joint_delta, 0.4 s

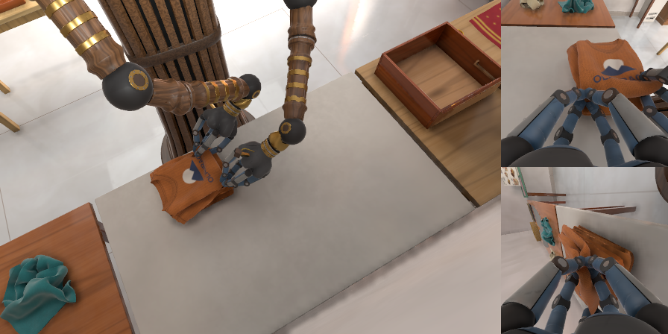R joints -13 47 -123 73 55 -109 55, 351 -52 861, 22 -79 -57, 63 56 -53, 3, tips 0 -9 179, 8 1 179, 3 14 179, -16 1 181. L joints 77 25 -113 80 84 -55 49, 501 0 862, 1 -82 -57, -65 -44 62, 2, tips 0 12 180, 8 0 179, -2 -10 180, -18 -1 178. Torso joints 630. Base. Camera 944 -10 1855, -42 9 -90, 36 93 -7

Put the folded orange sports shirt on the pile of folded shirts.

R483495509480504495494497t500525483i468498474m497466476r539499473 L502498504491510496484498t500486492i483500489m502519488r515501492 B500500500
